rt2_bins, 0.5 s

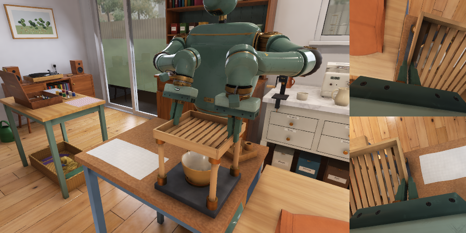R 575 87 1063, 37 0 -93, 1 -100 1, 6. L 571 297 1061, 0 0 -100, 1 -100 0, 6. Base. Camera 1102 479 1334, -75 -55 -36, -59 81 -1

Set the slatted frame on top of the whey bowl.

0 128 127 123 128 128 128 255 128 128 124 128 128 128 254 128 128 128
